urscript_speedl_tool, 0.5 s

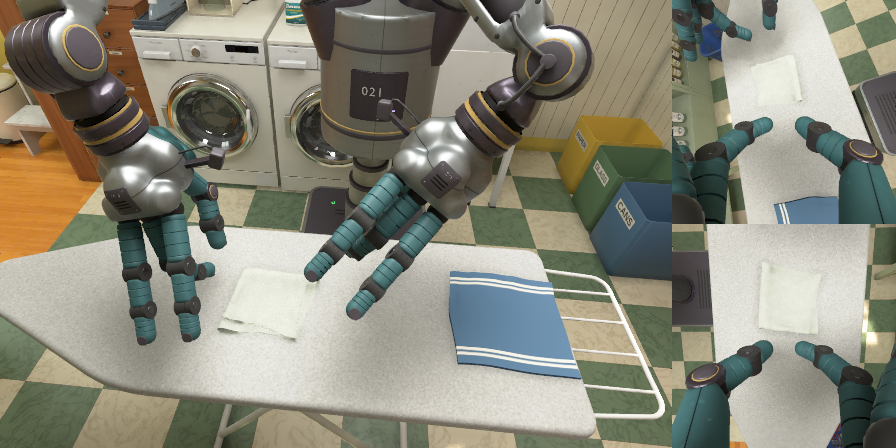R -207 529 474, 30 95 0, -9 3 -100, 34, tips 0 -32 232, 37 164 207, 0 30 235, -37 164 207. L 51 483 469, -59 81 -1, 33 24 91, 34, tips 0 32 232, 37 -164 207, 0 -30 234, -37 -161 210. Camera 1534, 1 70 72, 100 -1 0

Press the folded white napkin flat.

speedl(in_tool([-0.093, -0.056, -0.110, -0.46, 0.21, -0.19]), a=5) # right
rq_move(212) # right
set_thumb([0.000, 0.000, 0.000]) # right
set_index([0.000, 0.000, 0.000]) # right
set_middle([0.000, 0.000, 0.000]) # right
set_ring([0.000, 0.000, 0.000]) # right
speedl(in_tool([-0.002, 0.000, -0.002, 0.00, 0.00, 0.00]), a=5) # left
rq_move(212) # left
set_thumb([0.000, 0.000, 0.000]) # left
set_index([0.000, 0.000, 0.000]) # left
set_middle([0.000, 0.000, 0.000]) # left
set_ring([0.000, 0.000, 0.000]) # left
